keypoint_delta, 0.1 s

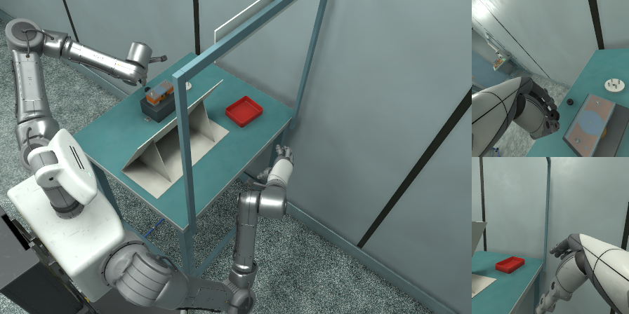R 165 1055 770, -21 70 68, 61 -45 65, 104, tips 9 -10 133, 25 112 135, 7 113 135, -11 113 131. L -325 1062 1167, -1 100 0, 44 0 -90, 18, tips 16 -32 134, 26 -67 135, 6 -65 135, -11 -47 60. Base. Camera 1220, 4 80 60, 100 -5 0

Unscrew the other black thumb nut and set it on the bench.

R500500500500500500500500500t500500500i500500500r500500500 L482508514488500512515500490t498486496i499509498m500507497r500501500 B500500500
